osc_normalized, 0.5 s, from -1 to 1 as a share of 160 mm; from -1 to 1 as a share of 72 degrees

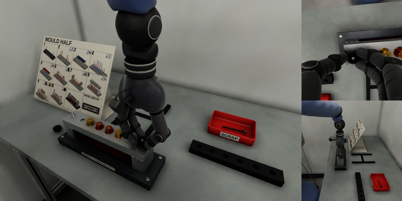R 580 -254 125, 0 0 -100, 14 99 0, 16, tips 0 -20 176, 15 19 177, -15 19 178. Base. Camera 319 -420 435, 74 40 -54, 47 -88 -1

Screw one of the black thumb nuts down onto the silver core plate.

[-0.016, 0.004, 0.006, -0.007, 0.000, -0.724, 0.98, 0.000, 0.000, 0.000, 0.000, 0.000, 0.000, 0.000, 0.000, 0.000, 0.000, 0.000, 0.000]
